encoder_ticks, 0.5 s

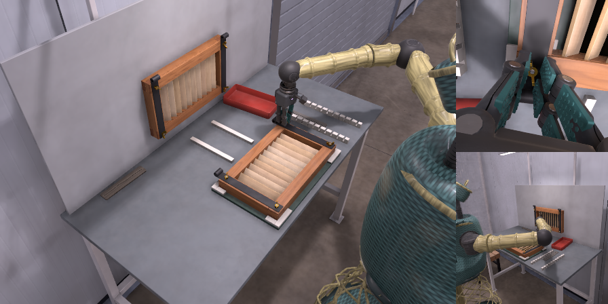R joints 98 43 83 107 -86 -86 60, 722 -142 75, 0 0 -100, -5 100 0, 15. Torso joints 599. Base. Camera -107 896 1127, 55 -48 -69, -66 -75 0
3158,2542,2990,3263,1075,1067,2732,15,599,0,0,2048

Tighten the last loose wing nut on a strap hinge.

3165,2541,2981,3261,1080,1073,3103,10,598,0,0,2048
